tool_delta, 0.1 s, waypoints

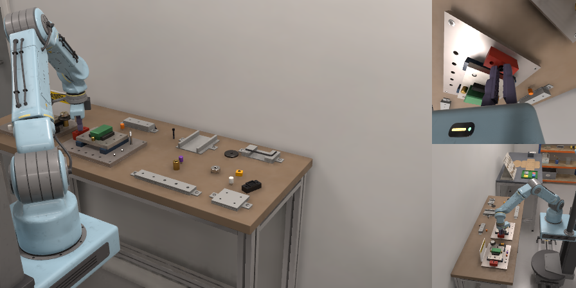R -461 686 1570, 0 100 0, -22 0 98, 8. Base. Camera 743, 0 43 90, 100 0 0

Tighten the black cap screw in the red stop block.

R499500500500500528492 B500500500
